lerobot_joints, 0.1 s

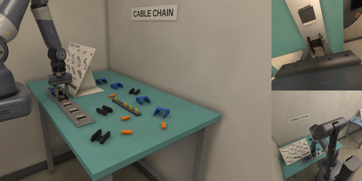R joints -23 46 118 1 16 113, 341 123 32, 0 0 -100, -100 1 0, 41. Torso joints 538. Base. Camera 64 -901 414, 57 75 -33, 80 -60 1
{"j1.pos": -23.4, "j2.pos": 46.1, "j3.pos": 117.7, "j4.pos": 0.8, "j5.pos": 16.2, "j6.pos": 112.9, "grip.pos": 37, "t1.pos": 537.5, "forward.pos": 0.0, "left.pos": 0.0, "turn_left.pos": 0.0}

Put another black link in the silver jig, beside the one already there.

{"j1.pos": -23.3, "j2.pos": 46.0, "j3.pos": 117.7, "j4.pos": 0.6, "j5.pos": 16.3, "j6.pos": 113.1, "grip.pos": 52, "t1.pos": 537.4, "forward.pos": 0.2, "left.pos": -0.1, "turn_left.pos": 0.0}
